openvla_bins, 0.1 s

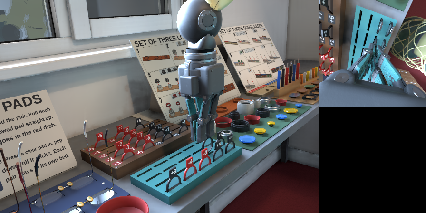R 94 54 610, 8 95 30, 70 16 -69, 3. Camera 294, -8 -95 -30

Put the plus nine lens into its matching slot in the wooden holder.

120 119 139 128 128 128 0
